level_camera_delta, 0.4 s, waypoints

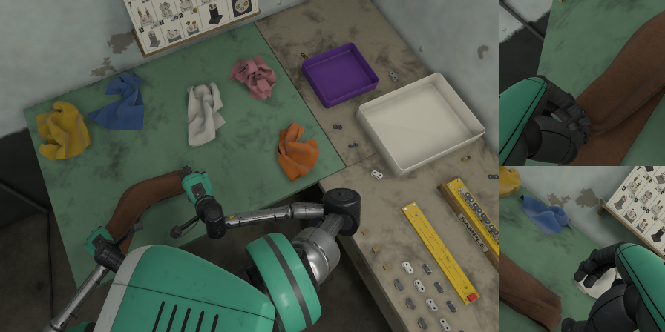R -184 1109 404, -19 91 38, -40 -42 81, 45, tips 15 17 124, 24 77 125, 7 77 125, -10 41 66, -22 39 60. L -429 1201 249, 0 100 0, 76 0 -65, 0, tips 14 -49 120, 19 -59 125, 4 -56 124, -12 -53 122, -28 -55 109. Base. Camera 2042, 0 92 39, 100 0 0

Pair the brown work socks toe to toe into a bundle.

R500500500500500500500t500500500i500500500m500500500l500500500 L500496498500494500501t505477487i500522491m500508496r500501500l500501500 B500500500
